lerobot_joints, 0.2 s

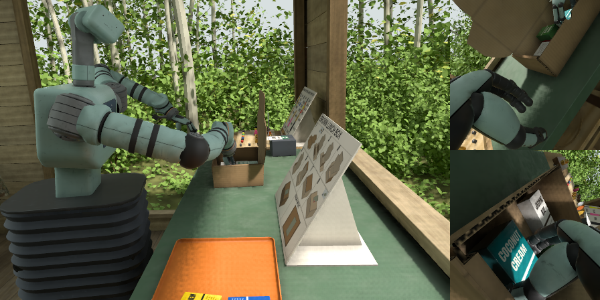R joints 75 19 -68 82 78 -60 3, 497 122 30, 26 -3 -97, 9 100 0, 47, tips 13 9 105, 18 68 105, 4 68 105. L joints 89 133 -114 127 139 -22 -47, 331 439 112, 16 -7 -98, -89 42 -17, 32, tips 13 -17 105, 17 -62 106, 4 -62 105. Torso joints 247. Base. Camera 363 -1159 434, 8 97 -24, 99 -10 -6
{"right_j1.pos": 74.5, "right_j2.pos": 19.2, "right_j3.pos": -67.8, "right_j4.pos": 82.0, "right_j5.pos": 77.5, "right_j6.pos": -59.5, "right_j7.pos": 3.2, "right_grip.pos": 58, "right_thumb_x.pos": 12.8, "right_thumb_y.pos": 8.6, "right_thumb_z.pos": 104.7, "right_index_x.pos": 17.8, "right_index_y.pos": 67.9, "right_index_z.pos": 105.4, "right_middle_x.pos": 4.2, "right_middle_y.pos": 67.9, "right_middle_z.pos": 105.4, "left_j1.pos": 89.1, "left_j2.pos": 132.8, "left_j3.pos": -114.3, "left_j4.pos": 127.3, "left_j5.pos": 139.0, "left_j6.pos": -21.6, "left_j7.pos": -46.8, "left_grip.pos": 40, "left_thumb_x.pos": 12.7, "left_thumb_y.pos": -17.1, "left_thumb_z.pos": 104.6, "left_index_x.pos": 17.4, "left_index_y.pos": -61.6, "left_index_z.pos": 105.6, "left_middle_x.pos": 3.7, "left_middle_y.pos": -61.7, "left_middle_z.pos": 105.1, "t1.pos": 246.7, "forward.pos": 0.0, "left.pos": 0.0, "turn_left.pos": 0.0}

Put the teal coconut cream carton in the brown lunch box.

{"right_j1.pos": 74.4, "right_j2.pos": 19.1, "right_j3.pos": -67.9, "right_j4.pos": 81.7, "right_j5.pos": 77.4, "right_j6.pos": -59.3, "right_j7.pos": 3.0, "right_grip.pos": 40, "right_thumb_x.pos": 13.7, "right_thumb_y.pos": 28.5, "right_thumb_z.pos": 101.7, "right_index_x.pos": 17.4, "right_index_y.pos": 57.6, "right_index_z.pos": 104.3, "right_middle_x.pos": 3.5, "right_middle_y.pos": 58.6, "right_middle_z.pos": 103.4, "left_j1.pos": 89.1, "left_j2.pos": 132.8, "left_j3.pos": -114.3, "left_j4.pos": 127.3, "left_j5.pos": 139.0, "left_j6.pos": -21.6, "left_j7.pos": -46.8, "left_grip.pos": 40, "left_thumb_x.pos": 12.4, "left_thumb_y.pos": -18.1, "left_thumb_z.pos": 104.4, "left_index_x.pos": 17.5, "left_index_y.pos": -61.6, "left_index_z.pos": 105.6, "left_middle_x.pos": 3.7, "left_middle_y.pos": -61.9, "left_middle_z.pos": 105.8, "t1.pos": 246.8, "forward.pos": 0.0, "left.pos": 0.0, "turn_left.pos": 0.0}
